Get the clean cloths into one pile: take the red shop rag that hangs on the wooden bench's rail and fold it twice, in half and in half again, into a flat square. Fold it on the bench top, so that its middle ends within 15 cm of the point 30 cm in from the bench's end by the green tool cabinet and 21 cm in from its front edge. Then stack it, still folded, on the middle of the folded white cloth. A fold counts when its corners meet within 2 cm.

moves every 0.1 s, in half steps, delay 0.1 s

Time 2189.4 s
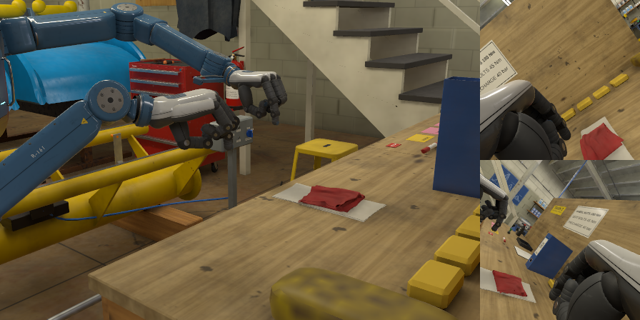C515 R490565514557579523573438529000t531564615i530574677m508563606r486557594l469554586e354589434 L523568604543584466434555552000t530438614i530426677m508453617r488456604l469445585e398500709

Lt500499503i500496501m500500501
Lt499502525i501478505m500497507r499499507l500501501
Lt495526554i501457506m499466545r498489533l501504520
Lt492559557i500450503m498426558r496454562l498486554
Lt493572534i499451496m498418546r496411559l491440566
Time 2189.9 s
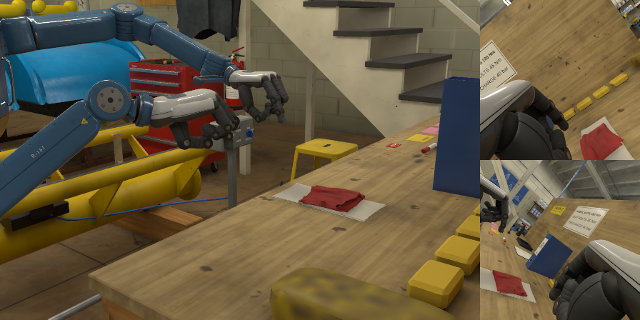C515 R490565514557579523573438529000t531564615i530574677m508563606r486557594l469554586e354589434 L523568604543584466434555552012t527449655i531394683m507437648r486452627l470449598e398500709

Lt497549509i499467494m499430516r498418533l490412540
Lt499524498i500481495r500451507l494425506
Lt500509499i500493498m500484499r500478497l500468493
Lt500506499r499485498l501489495
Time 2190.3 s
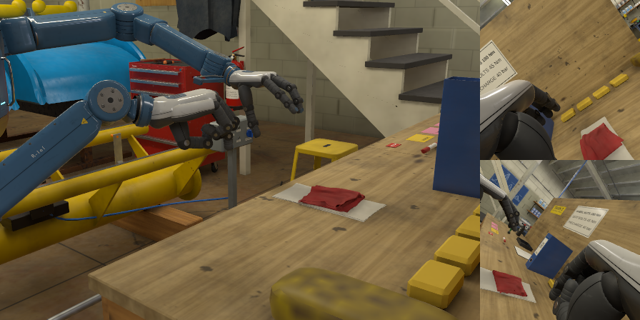C515 R490565514557579523573438529000t531564615i530574677m508563606r486557594l469554586e354589434 L523568604543583466435555552136t522512676i530352677m506353678r483363675l460360650e398500709

Ll500494497
Rt500500503i500504501m500500501 Ll499495498
Rt498499521i501522505m500501514r500499507l500499501 Ll500498499
Rt494475553i501548506m498518547r499503536l501497520
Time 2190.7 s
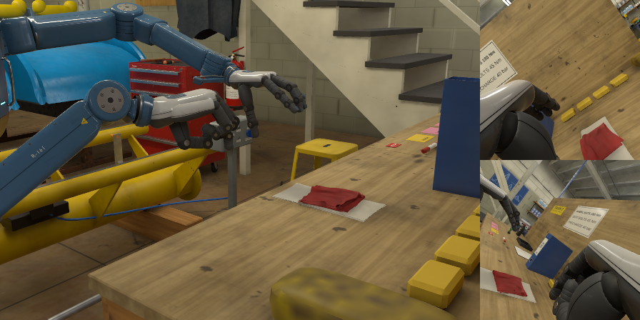C515 R490565514557579523573438529000t531564617i530576677m508562607r486557594l469554586e354589434 L523568604543583466434555552136t522516675i530351677m506351678r482350673l460354646e398500709

Rt491434558i500551503m497560566r497540571l498516554
Rt493428537i499548496m498579553r497579569l492562565
Rt497448509i499528495m499565523r498580540l491592537
R496496502500502500500t499477496i500517495m500529503r500555507l495569507
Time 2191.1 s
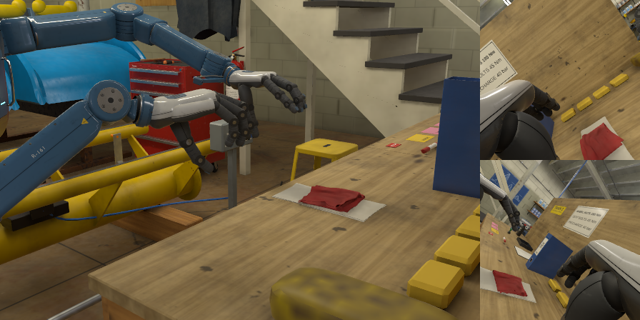C515 R490565514557579523573438529113t522499678i530638680m506629678r483611673l464591653e354589434 L523568604543584466434555552136t522516675i530351677m506351678r482350673l460353646e398500709

Rt499491498m500512499r500523498l499535491
Rr500511498l500512494
Rl499506497
Rl499503499
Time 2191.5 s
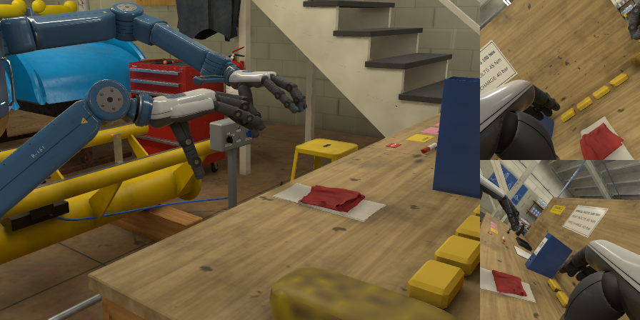C515 R490565514557579522573438529136t521485675i530642679m506649678r483649673l461646646e354589435 L523568604543584466434555552136t522516675i530351677m506351678r482350673l460353646e398500709

hold
hold
hold
hold
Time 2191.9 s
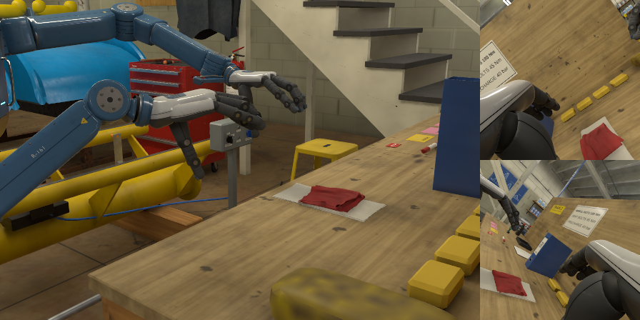C515 R490565514557579522574438528136t521485675i530642679m506649678r483650672l460646647e354589435 L523568604543584466434555552136t522516675i530351677m506351678r482350673l460353646e398500709

hold
hold
hold
hold
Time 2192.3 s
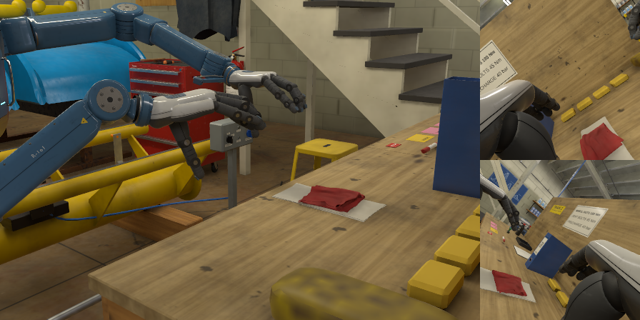C515 R490565514557579522574438528136t521485675i530642679m506649678r483650672l460646647e354589435 L523568604543584466434555552136t522516675i530351677m506351678r482350673l460353646e398500709

hold
hold
hold
hold
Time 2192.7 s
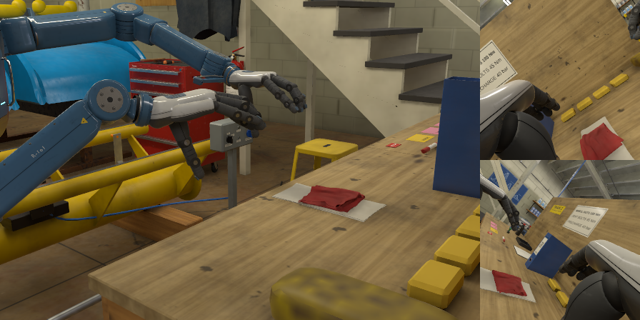C515 R490565514557579522574438528136t521485675i530642679m506649678r483650672l460646647e354589435 L523568604543584466434555552136t522516675i530351677m506351678r482350673l460353646e398500709

done
